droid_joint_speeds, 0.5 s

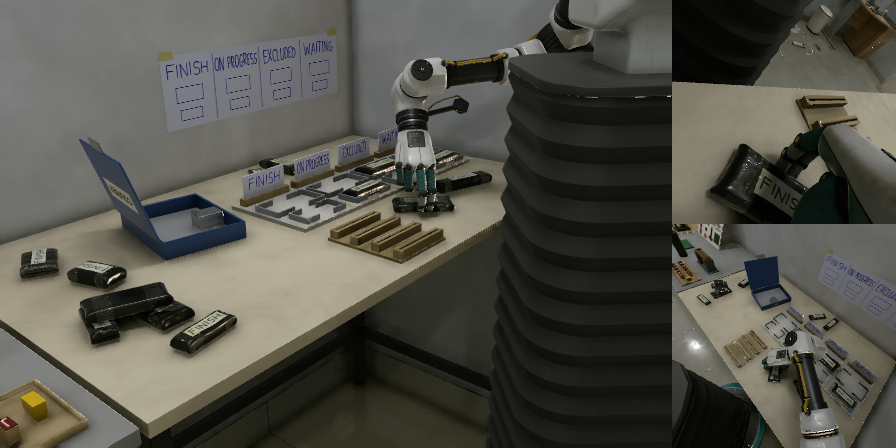R joints -18 40 110 75 -80 -82, 249 -296 19, 0 0 -100, 0 100 0, 48, tips 15 15 124, 24 78 125, 7 78 125, -10 40 62, -21 39 56. Torso joints 449. Base. Camera 414 983 476, 1 -93 -37, -100 0 -3

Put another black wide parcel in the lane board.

[-0.04, 0.14, 0.13, 0.10, 0.06, 0.11, 0.65, 0.000, 0.003, 0.000, 0.000, -0.002, 0.000, 0.000, 0.000, 0.000, 0.000, 0.000, -0.005, -0.001, 0.001, -0.005, 0.000, 0.000, 0.000, 0.000]
